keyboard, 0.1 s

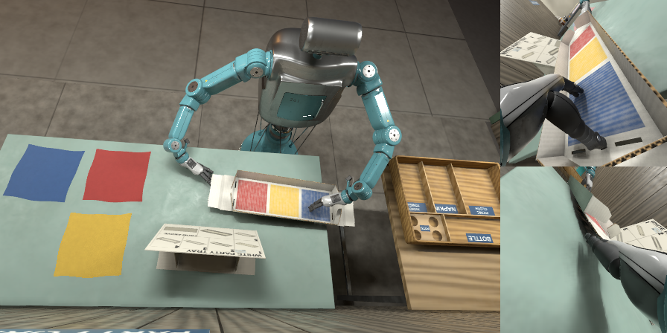R -95 1301 531, 13 97 -20, 81 -22 -55, 30, tips 56 104 74, 27 143 97, 4 153 102. L 513 1260 392, -7 99 -8, 97 8 21, 96, tips 15 11 122, 21 -106 124, 4 -107 125. Base. Camera 2076, 11 90 42, 99 -13 0

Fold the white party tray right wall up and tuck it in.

R> middle 0 -1 1 L> x8
